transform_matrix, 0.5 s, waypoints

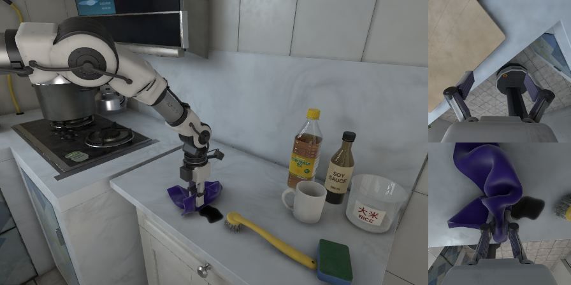R 339 -786 25, 0 0 -100, -74 -67 0, 15. L 679 248 188, 0 0 -100, 0 -100 0, 96. Camera -262 -792 497, 90 -7 -42, -7 -100 1
right matrix: 0.667 -0.745 0.002 0.339 -0.745 -0.667 0.002 -0.786 0.000 -0.003 -1.000 0.025; gripper: 0.015
left matrix: 1.000 0.000 -0.001 0.679 0.000 -1.000 0.001 0.248 -0.001 -0.001 -1.000 0.188; gripper: 0.096

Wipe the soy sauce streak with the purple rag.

right matrix: 0.669 -0.744 -0.004 0.320 -0.744 -0.669 0.001 -0.803 -0.003 0.002 -1.000 0.022; gripper: 0.008
left matrix: 1.000 0.000 0.000 0.680 0.000 -1.000 0.001 0.247 0.000 -0.001 -1.000 0.188
